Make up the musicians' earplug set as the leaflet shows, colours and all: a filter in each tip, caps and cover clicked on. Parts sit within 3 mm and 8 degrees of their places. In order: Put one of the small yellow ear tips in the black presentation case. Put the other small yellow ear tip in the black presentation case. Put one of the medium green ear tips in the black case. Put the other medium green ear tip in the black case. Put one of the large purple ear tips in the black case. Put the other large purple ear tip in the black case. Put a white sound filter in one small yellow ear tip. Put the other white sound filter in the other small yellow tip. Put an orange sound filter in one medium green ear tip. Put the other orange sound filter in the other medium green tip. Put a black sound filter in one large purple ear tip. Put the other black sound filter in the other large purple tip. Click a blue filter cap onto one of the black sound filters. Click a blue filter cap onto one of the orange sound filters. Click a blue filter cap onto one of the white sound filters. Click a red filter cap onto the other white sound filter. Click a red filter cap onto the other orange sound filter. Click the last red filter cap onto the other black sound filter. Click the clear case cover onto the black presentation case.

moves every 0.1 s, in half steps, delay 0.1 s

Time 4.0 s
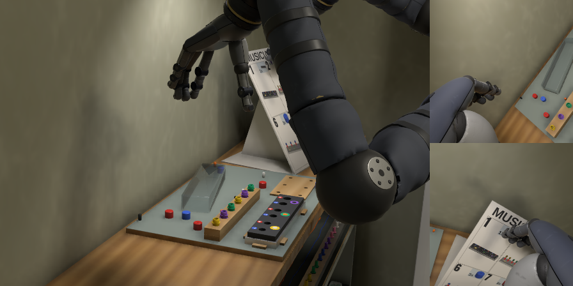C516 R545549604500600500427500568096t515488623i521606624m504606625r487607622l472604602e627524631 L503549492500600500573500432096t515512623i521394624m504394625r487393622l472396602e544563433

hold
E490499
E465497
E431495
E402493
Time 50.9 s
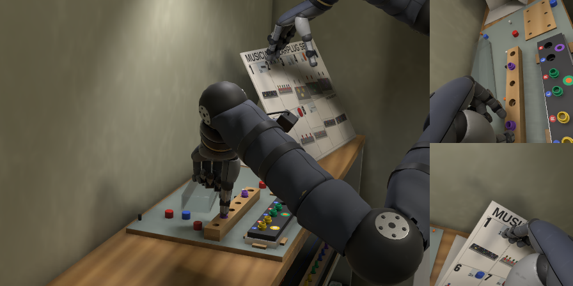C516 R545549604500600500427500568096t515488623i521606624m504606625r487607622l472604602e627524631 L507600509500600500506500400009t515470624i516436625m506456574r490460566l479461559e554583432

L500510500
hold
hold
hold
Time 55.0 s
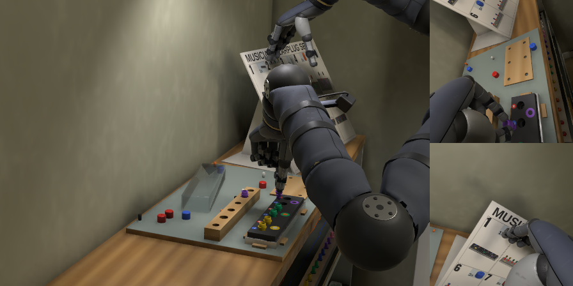C516 R545549604500600500427500568096t515488623i521606624m504606625r487607622l472604602e627525631 L533595526500600500506500400000t515464624i516443625m506456564r490459558l478458552e551578432

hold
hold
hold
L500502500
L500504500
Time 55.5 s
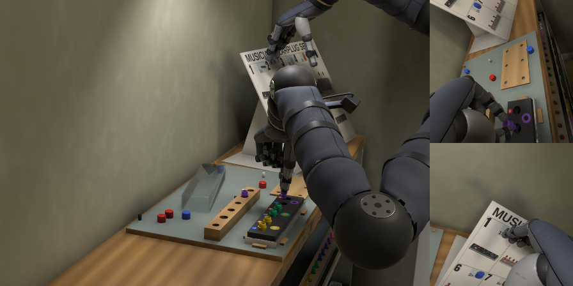C516 R545549604500600500427500568096t515488623i521606624m504606625r487607622l472604602e627525631 L535595527500600500506500400000t515464624i516443625m506456564r490459558l478458552e551578432

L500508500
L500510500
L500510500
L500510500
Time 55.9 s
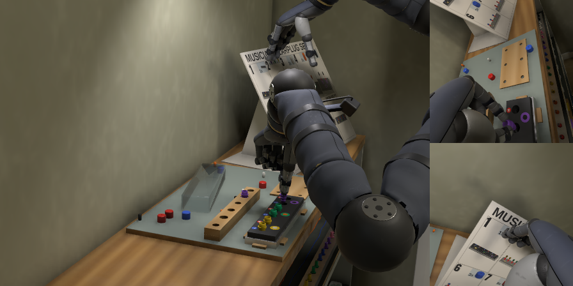C516 R545549604500600500427500568096t515488623i521606624m504606625r487607622l472604602e627525631 L535597527500600500506500400000t515464624i516443625m506456564r490459558l478458552e551579432

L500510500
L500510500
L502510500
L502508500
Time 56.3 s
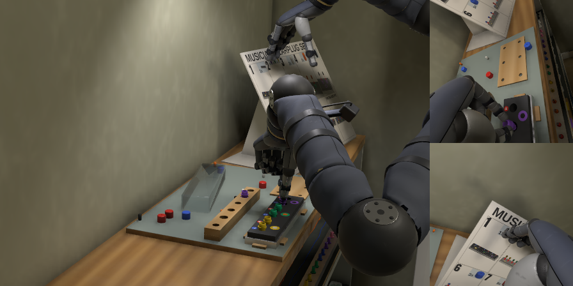C516 R545549604500600500427500568096t515488623i521606624m504606625r487607622l472604602e627525631 L535599527500600500506500400000t515464624i516443625m506456564r490459558l478458552e552580432

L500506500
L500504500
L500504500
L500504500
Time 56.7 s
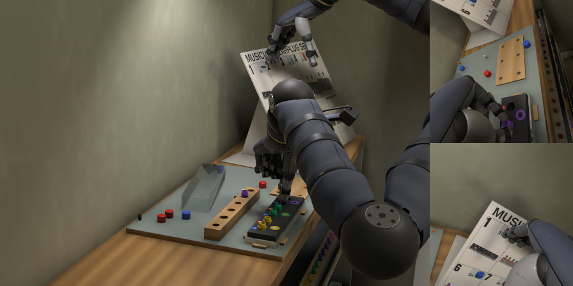C516 R545549604500600500427500568096t515488623i521606624m504606625r487607622l472604602e627525631 L535601527500600500506500400000t515464624i516443625m506456564r490459558l478458552e553581432

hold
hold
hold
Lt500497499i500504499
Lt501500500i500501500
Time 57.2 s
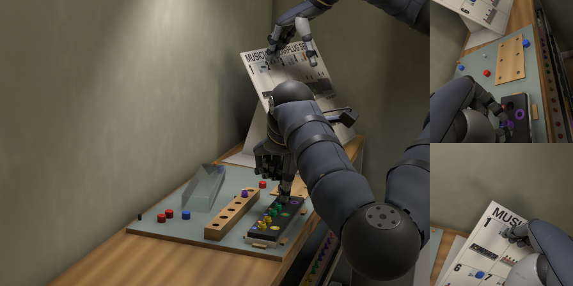C516 R545549604500600500427500568096t515488623i521606624m504606625r487607622l472604602e627525631 L535601527500600500506500400000t515464624i516443625m506456564r490459558l478458552e553581432

Lt500502500i500499500
Lt500503500i500497500
Lt500503500i500496500
hold
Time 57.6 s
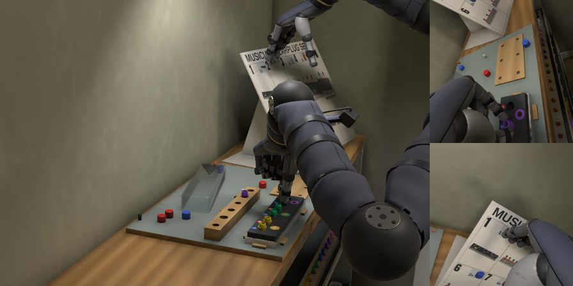C516 R545549604500600500427500568096t515488623i521606624m504606625r487607622l472604602e627525631 L535601527500600500506500400003t515466624i516441626m506456564r490459558l478458552e553581432

Lm500501503r500500502l500501502
Lt500501500m500501505r500502503l501502505
Lm500500504r500501506
Lm500500502l500500503
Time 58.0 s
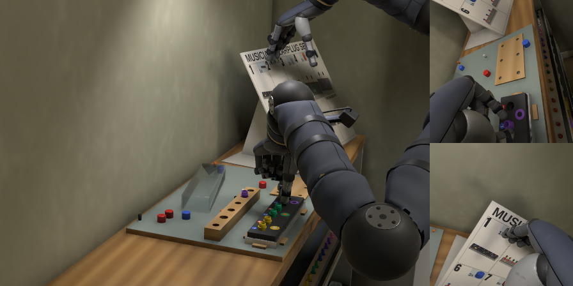C516 R545549604500600500427500568096t515488623i521606624m504606625r487607622l472604602e627525631 L535601527500600500506500400006t515468624i516438626m506457567r490459560l478459554e553581432

Lm500500502l500500502
Lm500500502r500500502l500500502
Lm500500502r500500502l500501502
L500494500m500500502
L500482500m500500502
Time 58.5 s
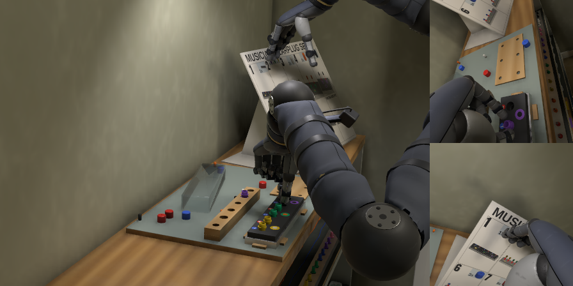C516 R545549604500600500427500568096t515488623i521606624m504606625r487607622l472604602e627525631 L535601527500600500506500400006t515468624i516438626m506456570r490460565l479460559e553581432

L498472502m500500502
L492470506m500500502
L478476510t500501500i499499500m500500502
L462488517e472450505
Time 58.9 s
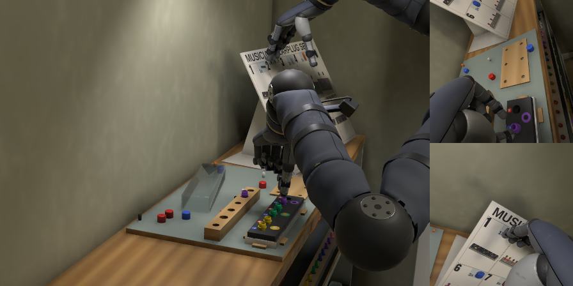C516 R545549604500600500427500568096t515488623i521606624m504606625r487607622l472604602e627525631 L534596528500600500506500400006t515468624i516438626m506457573r490460566l478461559e550577432

L454496523t500502500i499498500
L452498525
L454500521
L458502519
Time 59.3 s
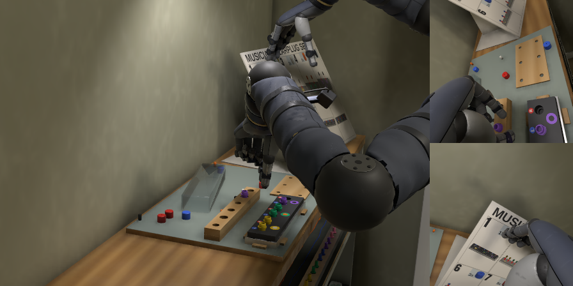C516 R545549604500600500427500568096t515488623i521606624m504606625r487607622l472604602e627524631 L525595532500600499506499400009t515470624i515436626m507457574r490460566l478461559e543564434

L468510515
L484518508
L496518504
hold
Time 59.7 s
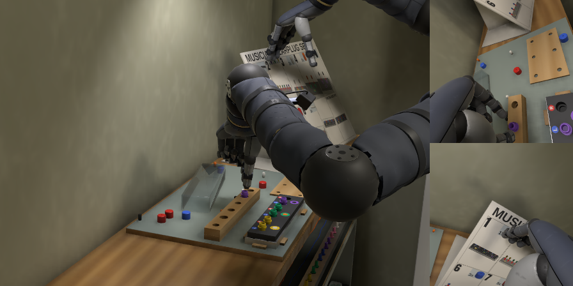C516 R545549604500600500427500568096t515488623i521606624m504606625r487607622l472604602e627524631 L518597535500600500506500400009t515471624i515436626m507457574r490460566l478461559e541565437

hold
hold
hold
L500506500
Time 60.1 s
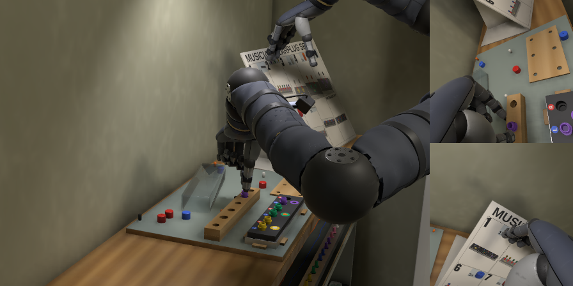C516 R545549604500600500427500568096t515488623i521606624m504606625r487607622l472604602e627524631 L518598535500600500506500400009t515471624i515436626m507457574r490460566l478461559e541565437

L500514500
L500518500
L498516502
hold
